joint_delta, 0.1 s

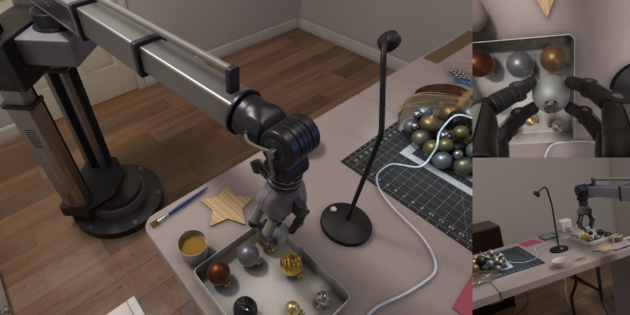R joints 40 258 262 0 -90 -82, 811 -649 111, 0 0 -100, 74 67 0, 33, tips 19 -25 146, 18 25 146, -18 24 146, -18 -24 146. Torso joints 766. Camera 773 -1036 701, -8 70 -71, 99 11 -1

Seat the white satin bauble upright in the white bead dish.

R472487487501499527485t500504499i500494499m500494499r500506499
